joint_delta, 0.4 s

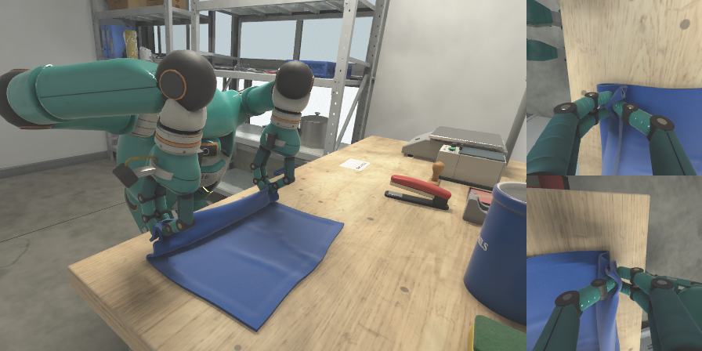R joints 107 91 -66 85 -74 112 23, 476 -432 946, -25 0 -97, -97 0 25, 0, tips 0 -5 142, 12 11 146, -12 10 145. L joints 137 5 -78 36 -68 101 62, 496 -170 946, -16 0 -99, 99 0 -16, 0, tips 0 6 142, 12 -10 144, -12 -10 145. Torso joints 358. Camera 830 -675 1191, -54 77 -34, 80 59 7

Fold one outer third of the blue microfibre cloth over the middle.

R499530510539510487512500t500520488i500480490m500481491 L512528507569505495546500t500480489i500517492m500519491
